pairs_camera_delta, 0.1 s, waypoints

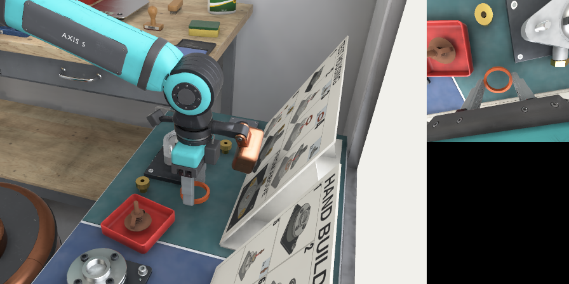R -37 89 788, -2 82 57, 29 -54 79, 57. Camera 569, 3 -82 -57

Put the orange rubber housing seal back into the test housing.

position x=-14 y=-103 z=+7 rotation rx=+0.4 ry=+0.2 rz=+0.4 grip=-10
